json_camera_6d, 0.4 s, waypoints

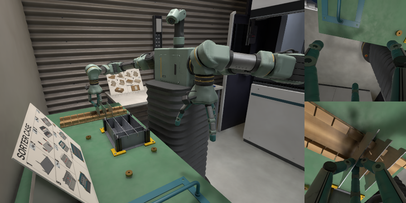R -388 25 1167, 2 95 32, 88 -17 44, 0, tips 0 -9 146, 6 4 145, -5 4 145. L 172 85 587, 3 95 32, -94 -8 33, 142, tips 0 82 147, 71 -41 147, -71 -41 147. Base. Camera 472, -3 -95 -32
{"right": {"position": [-0.388, 0.025, 1.167], "rotation": [-0.476, -0.269, 0.837, 0.879, -0.172, 0.445], "gripper": 0.000, "thumb": [0.000, -0.009, 0.146], "index": [0.006, 0.004, 0.145], "middle": [-0.005, 0.004, 0.145]}, "left": {"position": [0.172, 0.085, 0.587], "rotation": [-0.339, 0.308, -0.889, -0.941, -0.084, 0.329], "gripper": 0.142, "thumb": [0.000, 0.082, 0.147], "index": [0.071, -0.041, 0.147], "middle": [-0.071, -0.041, 0.147]}, "base": [0.000, 0.000, 0.000]}

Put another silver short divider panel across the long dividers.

{"right": {"position": [-0.365, -0.032, 1.117], "rotation": [-0.641, -0.220, 0.735, 0.767, -0.220, 0.603], "gripper": 0.009, "thumb": [0.000, 0.007, 0.137], "index": [-0.013, -0.007, 0.131], "middle": [0.014, -0.008, 0.131]}, "left": {"position": [0.172, 0.084, 0.587], "rotation": [-0.339, 0.308, -0.889, -0.941, -0.085, 0.329], "gripper": 0.142, "thumb": [0.000, 0.082, 0.147], "index": [0.071, -0.041, 0.147], "middle": [-0.071, -0.041, 0.147]}, "base": [0.000, 0.000, 0.000]}
